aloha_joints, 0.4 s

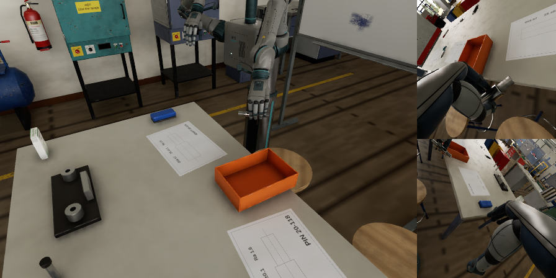R joints 139 69 89 137 84 91 -167, 341 -92 1143, 0 0 -100, 83 56 0, 93, tips 15 -10 122, 21 103 119, 4 105 123, -13 105 119, -28 102 98. L joints 169 9 -30 118 -21 -20 34, 456 454 992, -10 -1 -100, -78 -62 8, 21, tips 14 -27 122, 22 -63 123, 5 -63 123, -13 -64 120, -28 -59 108. Torso joints 773. Camera 1102 1032 1492, -48 -65 -59, -80 60 -2
[2.942, 0.151, -0.529, 2.063, -0.368, -0.349, 0.588, 0.23, 0.014, -0.027, 0.122, 0.022, -0.063, 0.123, 0.005, -0.063, 0.123, -0.013, -0.064, 0.120, -0.028, -0.059, 0.108, 2.421, 1.199, 1.545, 2.392, 1.474, 1.597, -2.910, 1.00, 0.015, -0.010, 0.122, 0.021, 0.103, 0.119, 0.004, 0.105, 0.123, -0.013, 0.105, 0.119, -0.028, 0.102, 0.098, 0.773]

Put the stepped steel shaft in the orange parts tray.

[2.789, 0.316, -0.515, 1.739, -0.335, -0.439, 0.558, 0.06, 0.018, -0.061, 0.106, 0.021, -0.044, 0.117, 0.005, -0.053, 0.119, -0.012, -0.059, 0.118, -0.028, -0.060, 0.108, 2.422, 1.199, 1.546, 2.393, 1.475, 1.598, -2.910, 1.00, 0.015, -0.010, 0.122, 0.021, 0.103, 0.119, 0.004, 0.105, 0.123, -0.013, 0.105, 0.119, -0.028, 0.101, 0.098, 0.773]
